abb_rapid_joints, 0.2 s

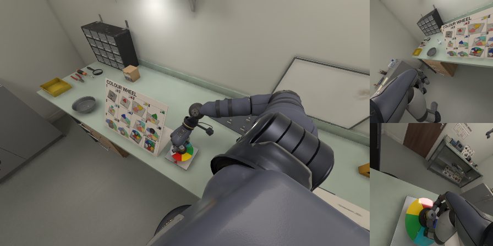R joints 9 69 -40 111 95 -51 -68, 349 -272 70, 0 0 -100, 9 100 0, 11, tips 18 28 106, 18 64 108, 7 44 69, -10 40 62, -21 40 56. L joints 68 61 -57 120 68 -75 32, 512 221 337, 0 0 -100, -92 39 0, 31, tips 16 -15 107, 16 -79 108, 6 -44 74, -10 -40 66, -21 -39 59. Torso joints 798. Head -45 52. Camera 104 -53 703, 43 -43 -79, -71 -71 0
T_ROB_R: MoveAbsJ [9.0,69.5,-39.9,110.7,94.7,-51.4,-67.9], vmax, fine, tool0;
T_ROB_R: g_MoveTo 10.7;
T_ROB_R: Set_thumb [17.6,28.1,106.3];
T_ROB_R: Set_index [17.6,64.1,107.7];
T_ROB_R: Set_middle [6.6,43.6,69.3];
T_ROB_R: Set_ring [-9.7,40.1,62.0];
T_ROB_R: Set_little [-21.1,39.6,55.8];
T_ROB_L: MoveAbsJ [68.1,61.5,-57.2,119.8,68.3,-75.0,31.9], vmax, fine, tool0;
T_ROB_L: g_MoveTo 30.9;
T_ROB_L: Set_thumb [16.0,-15.2,107.3];
T_ROB_L: Set_index [15.9,-78.5,107.9];
T_ROB_L: Set_middle [6.0,-43.7,74.3];
T_ROB_L: Set_ring [-9.9,-40.4,65.9];
T_ROB_L: Set_little [-21.2,-39.4,59.3];
Set_torso [798.4];
Set_head [-45.0,52.0];

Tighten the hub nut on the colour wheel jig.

T_ROB_R: MoveAbsJ [2.0,74.4,-39.3,116.9,81.7,-34.5,-40.0], vmax, fine, tool0;
T_ROB_R: g_MoveTo 0.0;
T_ROB_R: Set_thumb [18.5,38.6,102.1];
T_ROB_R: Set_index [19.7,51.9,102.4];
T_ROB_R: Set_middle [6.6,43.6,66.3];
T_ROB_R: Set_ring [-9.8,40.1,59.0];
T_ROB_R: Set_little [-21.1,40.6,53.8];
T_ROB_L: MoveAbsJ [68.1,61.3,-57.2,119.6,68.2,-75.0,31.8], vmax, fine, tool0;
T_ROB_L: g_MoveTo 31.5;
T_ROB_L: Set_thumb [15.9,-15.1,107.2];
T_ROB_L: Set_index [15.3,-79.0,107.6];
T_ROB_L: Set_middle [6.1,-43.7,73.7];
T_ROB_L: Set_ring [-10.0,-40.6,65.9];
T_ROB_L: Set_little [-20.9,-39.4,59.3];
